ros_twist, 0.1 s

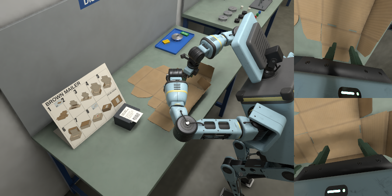R 555 28 112, 17 -1 -99, -2 -100 0, 91. L 531 232 99, 1 -3 -100, -100 1 -1, 41. Base. Camera 82 1071 1102, 42 -55 -72, -81 -59 -2

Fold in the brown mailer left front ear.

right_twist: {linear: {x: 0.002, y: 0.021, z: -0.209}, angular: {x: -0.01, y: 0.06, z: -0.01}}
right_gripper: {position: 0.095}
left_twist: {linear: {x: -0.190, y: 0.129, z: -0.001}, angular: {x: 0.08, y: -0.04, z: -0.06}}
left_gripper: {position: 0.025}
cmd_vel: {linear: {x: 0.000, y: 0.000}, angular: {z: 0.00}}
